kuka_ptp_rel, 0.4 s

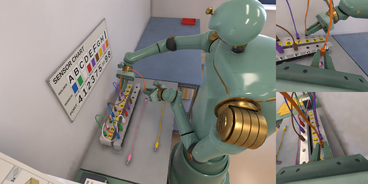R joints 68 37 -76 65 144 -66 -64, 578 -135 97, 7 81 -59, 100 -8 0, 12. L joints 14 -4 -58 107 -11 -66 51, 420 -138 117, 78 -46 -42, -50 -86 0, 14. Torso joints 321. Base. Camera 269 549 836, 20 -67 -72, -97 -24 -5

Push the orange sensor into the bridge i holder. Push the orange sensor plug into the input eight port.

R: PTP_REL {A1 -0.52, A2 -0.59, A3 0.22, A4 -0.97, A5 -0.04, A6 -0.05, A7 -0.70}
R: GRIP(0.0)
L: GRIP(0.0)
